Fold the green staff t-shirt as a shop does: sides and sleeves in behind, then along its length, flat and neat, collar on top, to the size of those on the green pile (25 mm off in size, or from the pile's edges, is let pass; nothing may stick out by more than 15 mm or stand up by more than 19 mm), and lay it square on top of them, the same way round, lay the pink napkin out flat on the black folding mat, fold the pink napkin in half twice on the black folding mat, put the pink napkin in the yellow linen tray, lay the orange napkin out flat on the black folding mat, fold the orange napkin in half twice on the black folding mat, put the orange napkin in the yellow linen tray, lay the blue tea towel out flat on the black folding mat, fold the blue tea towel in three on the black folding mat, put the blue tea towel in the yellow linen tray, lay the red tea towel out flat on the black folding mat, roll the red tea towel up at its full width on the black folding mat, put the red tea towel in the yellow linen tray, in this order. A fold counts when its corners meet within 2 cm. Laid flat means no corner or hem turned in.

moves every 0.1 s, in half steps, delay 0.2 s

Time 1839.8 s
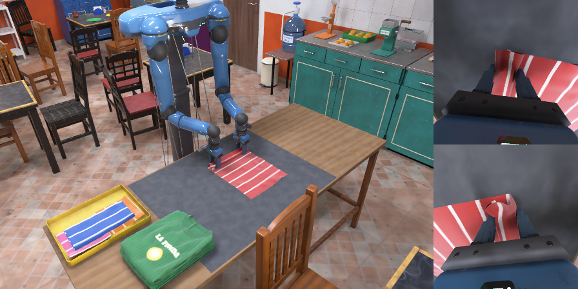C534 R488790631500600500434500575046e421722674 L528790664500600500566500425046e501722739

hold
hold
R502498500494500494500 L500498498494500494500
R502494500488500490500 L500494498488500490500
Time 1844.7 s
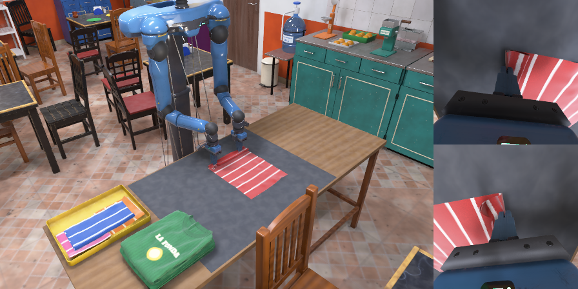C534 R487788634503600497434504575002e417722677 L525788666503600497566496425002e500722744

R508484488508500508500 L508486490508500508500
R510488486512500512500 L510490488512500510500
R514490486514500512500 L512490486514500512500
R516492484514500512500 L514490486514500512500
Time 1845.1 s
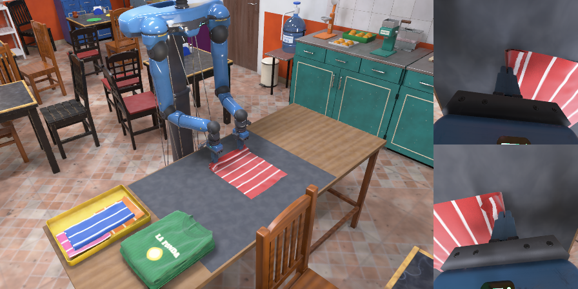C534 R488784632499600501434498575002e421722674 L527784664498600502566502425002e502722738

R512494488514500512500 L510494488514500512500
R506494494514500510500 L506496492512500512500
R502496498508500506500 L502496496508500506500
hold
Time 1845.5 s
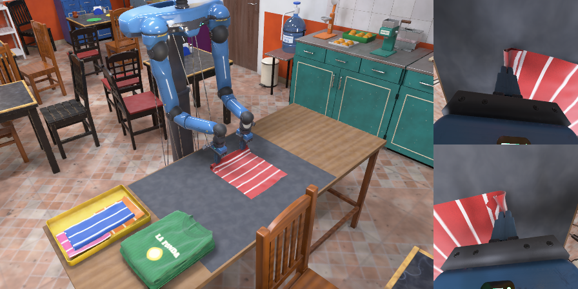C534 R491783629489599512435484574002e431721667 L530782661489599513565517426002e506720728

L500498502500500500500
hold
L500500500
hold
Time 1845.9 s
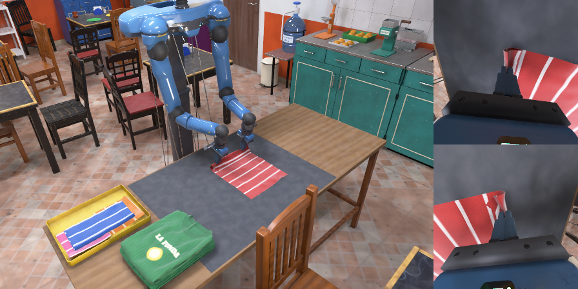C534 R491782629487598515436480574002e434720665 L530782661486598516564521426002e508719725

hold
hold
hold
R504498494502500502500 L506498494502500502500
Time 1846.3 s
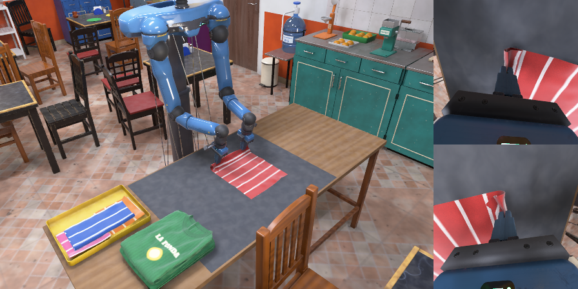C534 R491782629487598515436480574002e434720666 L530782661486598516564521426002e508719725

R512498486504500504500 L514498486504500504500
R520500478506500506500 L520500478506500504500
R522500474506500504500 L522500474506500504500
R520500476504500504500 L518502476504500504500
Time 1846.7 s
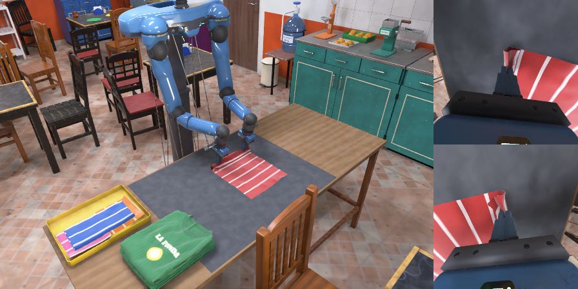C534 R492782627485597517436478573002e436719664 L531782659485597517564523427002e509718722

R514502482504500504500 L514504480504500504500
R512506484 L514506484
R512508486502500502500 L514508486502500502500
R512508486502500502500 L512508488502500502500
